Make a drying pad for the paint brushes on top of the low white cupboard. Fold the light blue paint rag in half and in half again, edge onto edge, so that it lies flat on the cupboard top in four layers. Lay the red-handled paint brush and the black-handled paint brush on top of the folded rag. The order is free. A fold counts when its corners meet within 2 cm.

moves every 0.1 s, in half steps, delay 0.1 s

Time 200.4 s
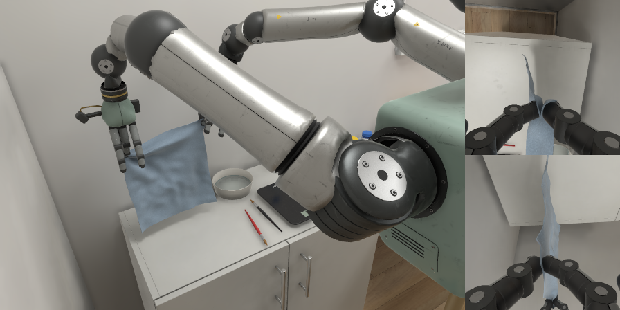C529 R474593475456588484546507411000t500492646i523578645m500506648r477577645e582529450 L424601447493600504453493588000t500509645i523423645m500493647r477422645e473523381

hold
hold
hold
hold
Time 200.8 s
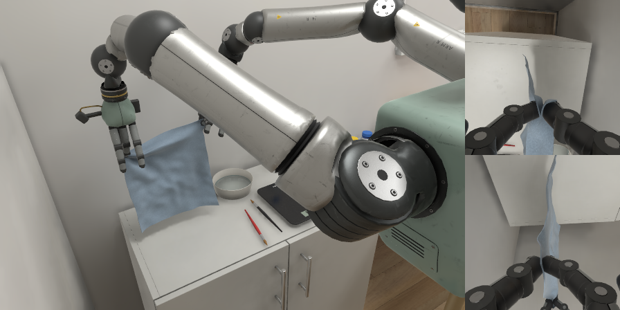C529 R474593475456588484546507411000t500492646i523578645m500506648r477577645e582529450 L424601447493600504453493588000t500509645i523423645m500493647r477422645e473523381

hold
hold
hold
hold
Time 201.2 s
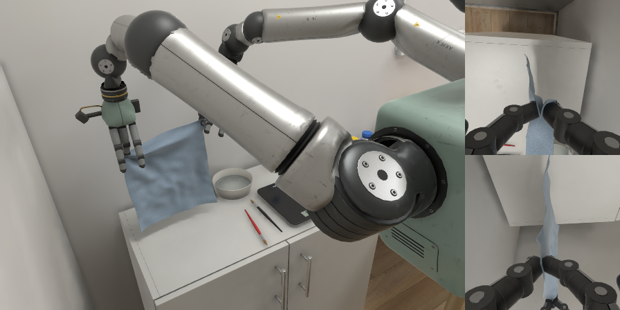C529 R474593475456588484546507411000t500492646i523578645m500506648r477577645e582529450 L424601447493600504453493588000t500509645i523423645m500493647r477422645e473523381

hold
hold
hold
hold
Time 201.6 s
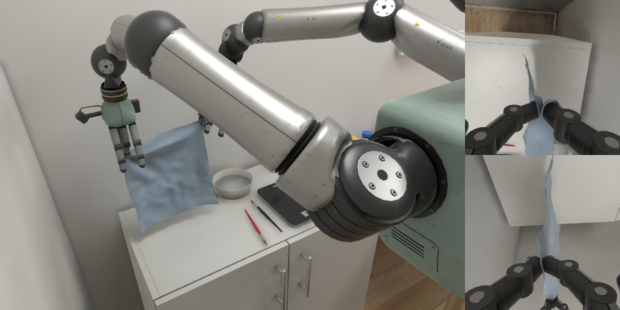C529 R474593475456588484546507411000t500492646i523578645m500506648r477577645e582529450 L424601447493600504453493588000t500509645i523423645m500493647r477422645e473523381

hold
hold
hold
hold
